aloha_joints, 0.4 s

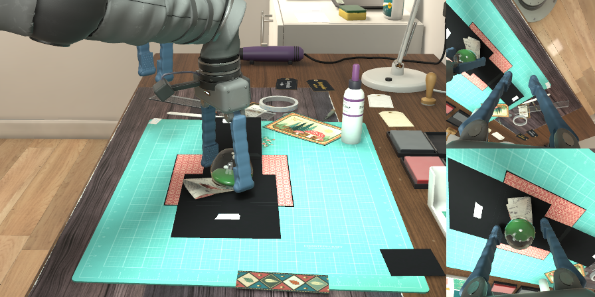R joints 74 -6 -96 50 104 -86 62, 596 101 34, 6 4 -100, -38 92 2, 92. L joints 97 53 -108 109 -118 92 -121, 493 266 160, 0 0 -100, -52 86 0, 40. Camera 463 -864 475, 12 92 -38, 99 -13 -1
[1.688, 0.924, -1.883, 1.906, -2.053, 1.600, -2.105, 0.33, 1.294, -0.112, -1.677, 0.875, 1.813, -1.509, 1.079, 0.74]

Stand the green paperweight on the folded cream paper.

[1.688, 0.923, -1.883, 1.906, -2.053, 1.600, -2.104, 0.33, 1.264, -0.316, -1.589, 0.386, 1.963, -1.648, 0.816, 0.74]
